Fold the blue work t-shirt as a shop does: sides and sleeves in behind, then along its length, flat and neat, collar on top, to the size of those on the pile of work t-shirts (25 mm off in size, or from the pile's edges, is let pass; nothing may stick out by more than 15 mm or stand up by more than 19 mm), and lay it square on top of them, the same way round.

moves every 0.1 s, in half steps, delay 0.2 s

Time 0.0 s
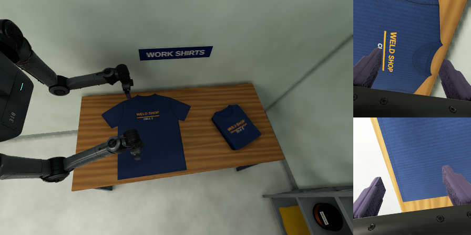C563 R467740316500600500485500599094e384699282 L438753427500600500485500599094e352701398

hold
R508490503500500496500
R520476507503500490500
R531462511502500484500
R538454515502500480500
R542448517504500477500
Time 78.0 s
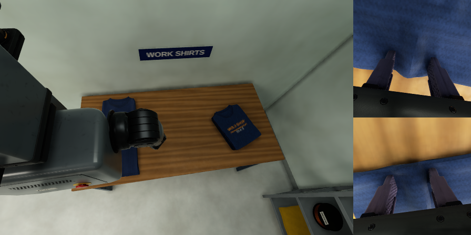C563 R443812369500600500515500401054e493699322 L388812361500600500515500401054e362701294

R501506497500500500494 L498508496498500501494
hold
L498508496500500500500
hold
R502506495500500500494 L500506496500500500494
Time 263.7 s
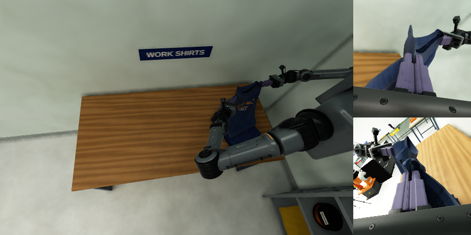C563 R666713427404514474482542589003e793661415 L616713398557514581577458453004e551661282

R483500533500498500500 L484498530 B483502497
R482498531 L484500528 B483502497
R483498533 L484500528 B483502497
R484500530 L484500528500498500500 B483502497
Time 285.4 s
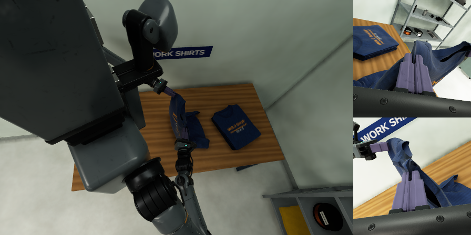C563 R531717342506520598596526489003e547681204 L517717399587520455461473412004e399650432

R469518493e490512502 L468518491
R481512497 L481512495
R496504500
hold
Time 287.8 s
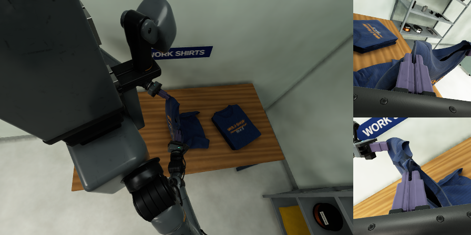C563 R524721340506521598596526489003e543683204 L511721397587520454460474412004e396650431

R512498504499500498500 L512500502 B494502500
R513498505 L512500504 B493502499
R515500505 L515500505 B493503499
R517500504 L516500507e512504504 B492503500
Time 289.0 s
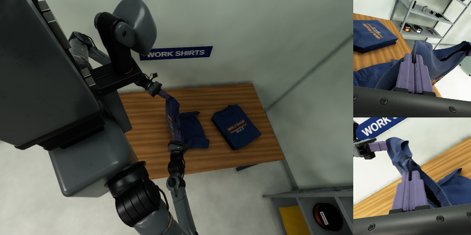C563 R524721341506521598596525488003e535681203 L511721398587520455460474412004e392655430

R527500508 L527500508500498500500 B486505499
R527500508 L527500508 B486505499
R529500508 L527500508 B486505499
R532498509 L530498509 B486505499
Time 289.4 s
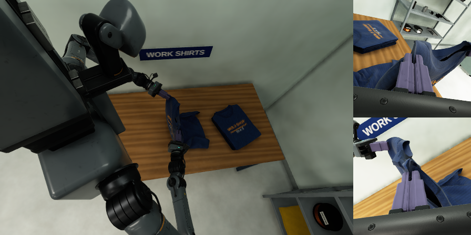C563 R524721341506521598596526489003e531680203 L511721398587520455461474412004e390658429

R529500508 L529500508 B485505499
R530500509 L529500508 B485505499
R532500509 L530500509 B485505499
R534500510500500500500 L531498511 B484506499
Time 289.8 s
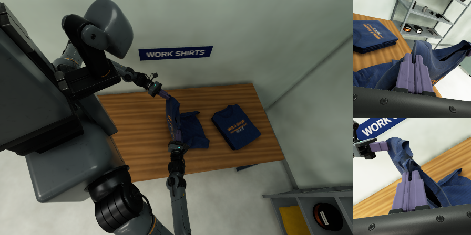C563 R524721341506521598596526489003e526679202 L511721397587521455460474412004e388661428

R532500510 L530500509 B484506499
R530500509 L530500509501498502500 B484505499
R534498510 L534498510 B484505499
R534500510500498500500 L532500509 B484506499
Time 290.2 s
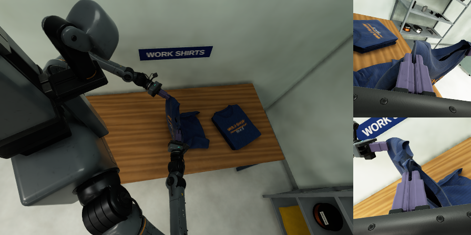C563 R524721341506521598596526489003e521679202 L511721398587521455461474412004e385663426

R532500509 L531500511 B484506499
R532500509 L532500510 B483506498
R533500508 L532500509 B483505498
R532500510 L532500509 B484505499
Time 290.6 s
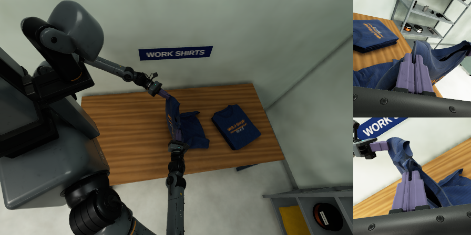C563 R524721341505521598596526489003e515678203 L511721398587521455461474412004e384666424

R532498510 L532500509 B485505499
R532498510 L531498511500498500500 B484506499
R532502509 L530498509 B484506499
R530500509 L527500508 B485505499
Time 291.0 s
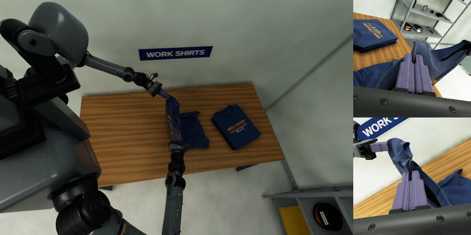C563 R525721341506521598596526489003e509678203 L511721398587521455461474412004e383668422

R532500509 L530500509 B485505499
R532500509 L532500509 B485505499
R527500508500498500500 L527500508 B486505499
R529498508 L527500508 B486505499
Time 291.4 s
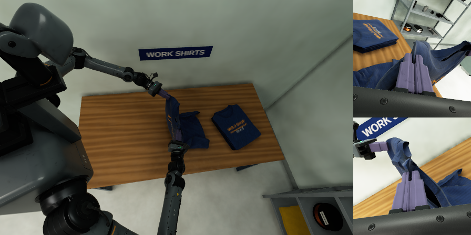C563 R524721341506521598596526489003e504678204 L511721398587521455460474412004e382669420

R529498508 L527498508 B486505499
R526500506 L525500507500498500500 B487504499
R525500507 L525500507 B488504499
R526498506 L525500507 B488504499
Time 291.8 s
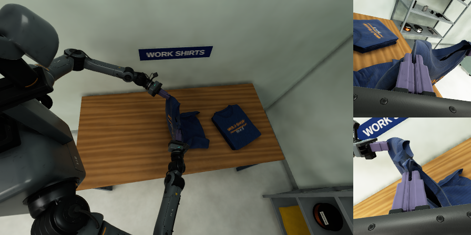C563 R524721341505521598596526489003e499678205 L511721398587521455461474412004e382670418

R525500507 L523498508 B488504499
R520502507 L520500507 B489504499
R520500507 L519500505 B490504499
R520498507 L519500505 B490503499
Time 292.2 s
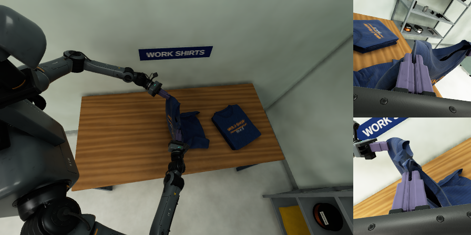C563 R524721341506521598596526489003e495678207 L511721398587521455461474412004e382671416

R519500505 L518500508 B491503499
R517502504 L517500504 B492503500
R517500504 L516500507 B492503500
R513498505 L513500505 B493502500
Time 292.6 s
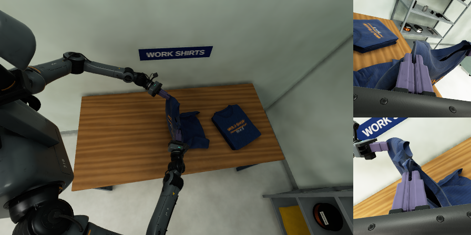C563 R525721341506521598596526489003e492678208 L511721398587521455461474412004e382671414

R512500504 L512500502 B494502499
R512498504499498498500 L512498502 B495502499
R510500503 L509498505 B495502500
R507502501500500500500 L508500503 B496501500
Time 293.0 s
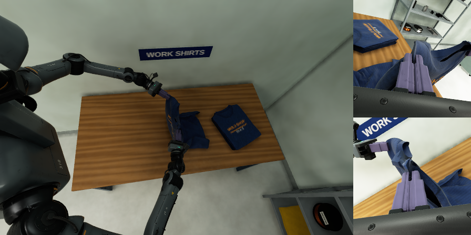C563 R525721341505521598596526489003e490678209 L511721398587521455460474412004e382672412

R505500502 B497501500
R507498501 L504500500 B498501500
L503500503
B499500500
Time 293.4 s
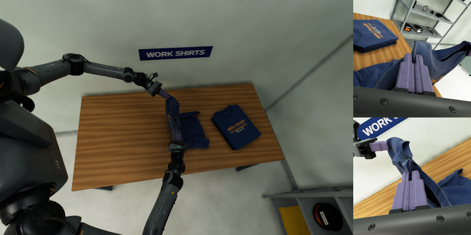C563 R524721341505521598596526489003e489678210 L511721398587521455461474412004e382672412

hold
hold
L500500500
hold
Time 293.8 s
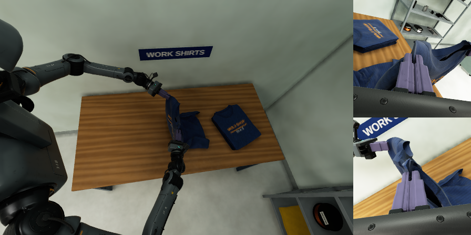C563 R524721341505521598596526489003e489678209 L511721398587521455461474412004e382672411

hold
hold
hold
hold
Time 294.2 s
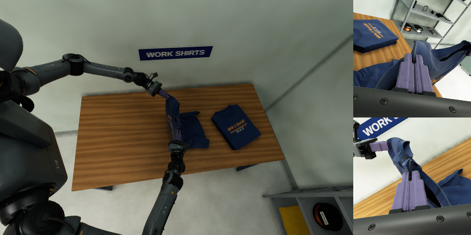C563 R524721341505521598596526489003e489678209 L511721398587521455461474412004e382672411

hold
hold
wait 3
R488510498 L488508498
R476520495 L476518495501500502500
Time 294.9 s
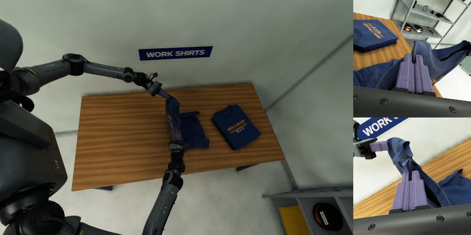C563 R524721341505521598596526489003e489678209 L511721398587521455461474412004e382672411

R467526492498502501500 L467528492
R467528492496502500500 L467528492503502501500
R464530491 L465530493
R459532491497500499500 L462530492501502502500
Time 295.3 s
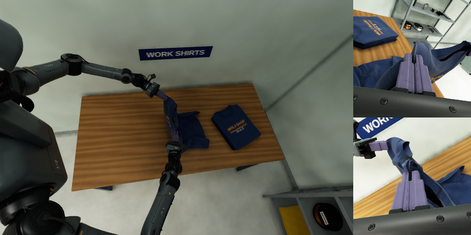C563 R519725340506522597596526488003e486680207 L506725397586522455461474412004e377673412

R457534490 L456536488502502504500
R457538490498502501500 L455538490
R452540489496502502500 L454540489503500501500
R450540488496502500500 L452540487503502503500
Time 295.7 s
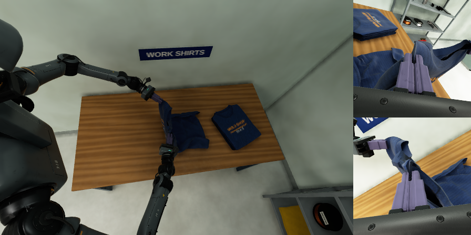C563 R510733338506524597596525488003e483683205 L497733395585524454460475412004e371674412

R450542488496502500500 L449540486
R447544487496502500500 L448544489502502504500
R446546485 L445546488502502504500
R445546486496502500500 L445544488503502503500
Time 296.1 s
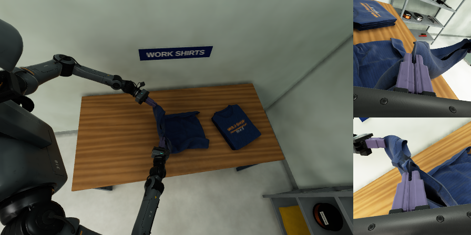C563 R499742335508527596596525486003e478686203 L486742392585527454460475412004e364676412

R443546487 L443546487
R442546489496502500500 L445546486503500501500
R443548487496502500500 L442548485502502504500
R442548485496502500500 L443548487502502504500
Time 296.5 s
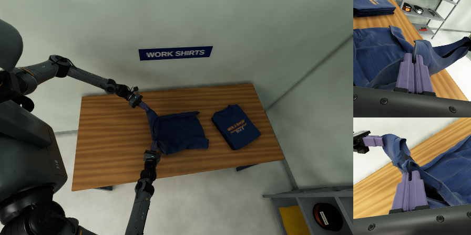C563 R487752332509529595596524484003e472691202 L473752389584529454459476412004e358678411

R443548487496502500500 L443548487503502503500
R442548485 L442548485503502503500
R442548485496502500500 L443548487503500503500
R443548487496502500500 L443548487502500504500
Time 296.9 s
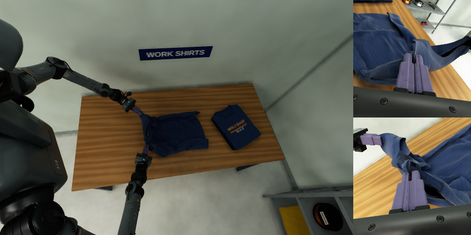C563 R474763329510533594596523482003e466696202 L461763386582532453459477412004e353679409

R443548487496502500500 L443548487502502504500
R443546487496500500500 L445546488503502503500
R446546485496502500500 L445544486503502503500
R447544487496502500500 L447544487
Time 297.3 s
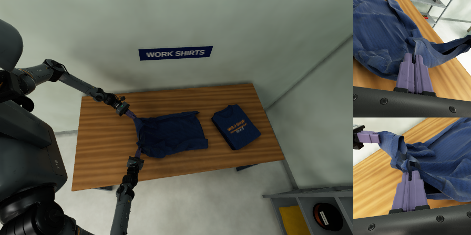C563 R461773326511535593595523480003e458700203 L448773383581535453459477412004e349682407

R447542487496502500500 L448542489502500504500
R452540487496502500500 L450542488
R452540489 L452540489503502503500
R454538489496502502500 L454538489503502503500
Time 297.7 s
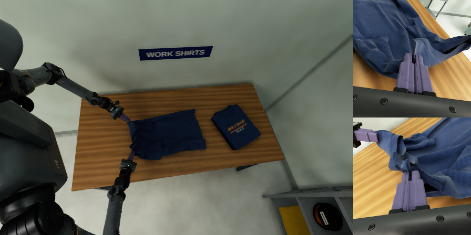C563 R449783323512538592595522479003e451704205 L436783380580538453459478412004e345685403

R457536490 L458534491
R459534491496500500500 L459534489502500504500
R462530492 L464530491
R467528492497502499500 L465528495503502501500
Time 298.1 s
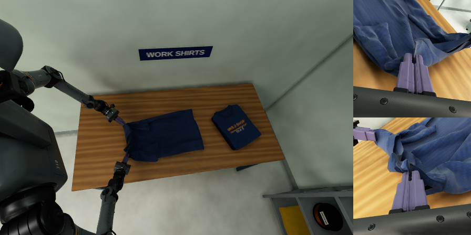C563 R439791320512540591595522477003e444708208 L426791378579540453458479412004e344688400

R468526491 L469526493503502501500
R471522492498502501500 L473522492
R485512495 L485514495501500502500
R496504500 L496504500
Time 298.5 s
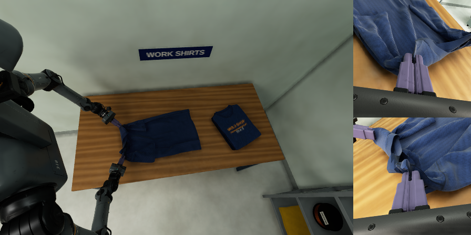C563 R432797319513542590595521477003e438710210 L419797376578542453458480412004e343691397

hold
hold
hold
hold
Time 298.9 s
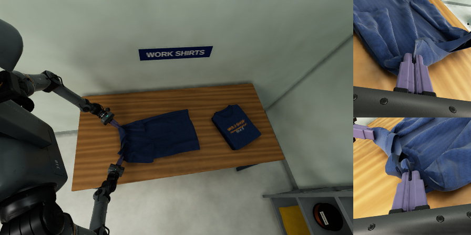C563 R431798318513542590595521476003e437710210 L418798376577542453458479412004e342691396

L500500500
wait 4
R497502499497496493500 L497502499506506498500
R497504497492492486500 L494504500513512495500
R496506495491488482500 L494504502519516492500
R494506496490486480500 L494506500521518494500
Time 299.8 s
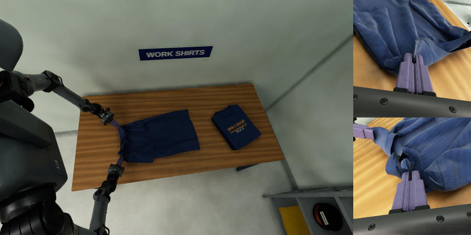C563 R430798318513543589596517478003e438710210 L418798376577543452455483413004e343691397

R493506494489486479500 L491508499523520493500
R493508492488486475500 L490508502527522491500
R493508492487484473500 L490508502529524490500
R493508494487482473500 L490506502529524490500
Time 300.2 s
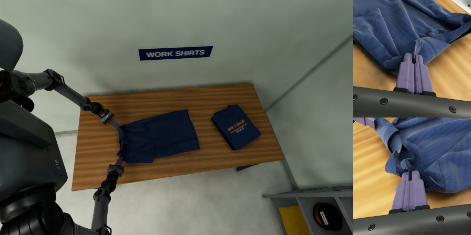C563 R429800317511548587599500487003e441709211 L416800376572547449442500418004e346689399

R493508494487482473500e522498512 L490508502528524489500
R493508492487482473500e529498518 L488508503528524489500
R493508492488484475500e527498519 L490508502527524491500
R495508493488484475500e525498520 L491508504527522491500
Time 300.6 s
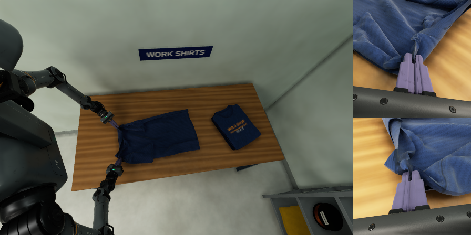C563 R428801315511554583598479501003e446709213 L414802376567552447429522433004e349687402

R495508493488486477500e525498524 L490508502525522492500e522490512
R493508494489488479500e528498532 L490508502523520493500e527490513
R494506496490488480500e530498535 L495504504519516494500e524490512
R498504496491490484500e526496532 L495504504516512496500
